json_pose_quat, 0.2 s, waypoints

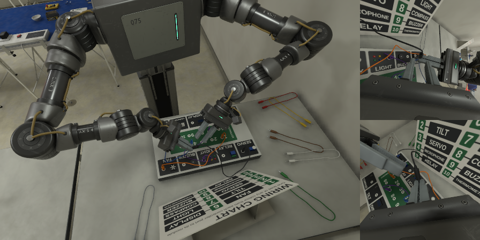R 467 -16 168, 46 62 -64, 80 -60 0, 2. L 462 35 205, 28 -74 -60, -40 -66 63, 27. Base. Camera 774 -129 831, -55 15 -82, 36 93 -6
{"right": {"position": [0.467, -0.016, 0.168], "rotation": [0.191, -0.811, -0.402, -0.380], "gripper": 0.002}, "left": {"position": [0.462, 0.035, 0.205], "rotation": [0.389, 0.886, -0.130, 0.216], "gripper": 0.027}, "base": [0.000, 0.000, 0.000]}

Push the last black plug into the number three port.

{"right": {"rotation": [0.191, -0.812, -0.405, -0.375], "gripper": 0.000}, "left": {"position": [0.470, 0.023, 0.198]}, "base": [0.000, 0.000, 0.001]}
